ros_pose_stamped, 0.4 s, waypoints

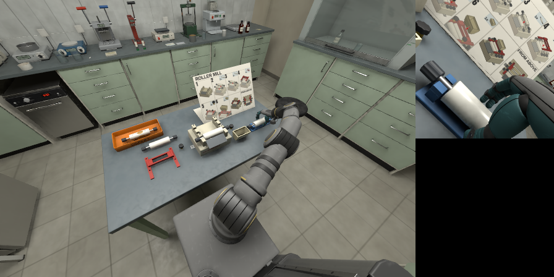R 414 -497 38, 14 0 -99, 99 -1 14, 47, tips 13 10 104, 18 69 105, 3 69 105. Base. Head -29 50. Camera 7 119 643, 56 -32 -76, -49 -87 0
pose: {position: {x: 0.4141, y: -0.4970, z: 0.0376}, orientation: {x: 0.708, y: 0.703, z: 0.050, w: 0.047}}
gripper: {position: 0.0467}
thumb: {thumb_x: 0.0127, thumb_y: 0.0096, thumb_z: 0.1043}
index: {index_x: 0.0176, index_y: 0.0687, index_z: 0.1055}
middle: {middle_x: 0.0033, middle_y: 0.0691, middle_z: 0.1052}
base: {forward: 0.0000, left: 0.0000, turn_left: 0.000}
head: {pan: -0.511, tilt: 0.869}

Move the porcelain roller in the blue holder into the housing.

pose: {position: {x: 0.4150, y: -0.4971, z: 0.0342}, orientation: {x: 0.708, y: 0.703, z: 0.045, w: 0.045}}
gripper: {position: 0.0393}
thumb: {thumb_x: 0.0127, thumb_y: 0.0156, thumb_z: 0.1043}
index: {index_x: 0.0176, index_y: 0.0632, index_z: 0.1055}
middle: {middle_x: 0.0033, middle_y: 0.0636, middle_z: 0.1052}
base: {forward: -0.0001, left: 0.0001, turn_left: 0.000}
head: {pan: -0.510, tilt: 0.868}
